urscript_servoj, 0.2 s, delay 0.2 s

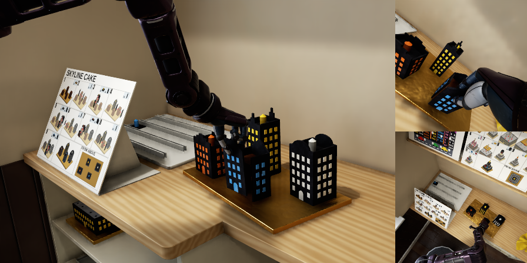R joints 53 119 -119 100 0 -27 141, 92 -656 137, 4 -12 -99, 26 -96 12, 1, tips 13 31 105, 20 43 106, 6 45 105, -8 34 50, -18 34 45. Torso joints 771. Base. Camera -797 -377 486, 93 -21 -31, -24 -97 -8
servoj([0.9231, 2.0806, -2.0728, 1.7385, -0.0035, -0.4762, 2.4543])
rq_move(253)
set_thumb([0.013, 0.031, 0.105])
set_index([0.020, 0.043, 0.106])
set_middle([0.006, 0.045, 0.105])
set_ring([-0.008, 0.034, 0.050])
set_little([-0.018, 0.034, 0.045])
set_torso([0.771])
set_base([0.000, 0.000, 0.0000])

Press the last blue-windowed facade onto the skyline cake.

servoj([0.8101, 2.2719, -1.8879, 1.9127, 0.0402, -0.5167, 2.3766])
rq_move(254)
set_thumb([0.014, 0.037, 0.103])
set_index([0.019, 0.039, 0.104])
set_middle([0.005, 0.043, 0.104])
set_ring([-0.008, 0.035, 0.049])
set_little([-0.018, 0.035, 0.045])
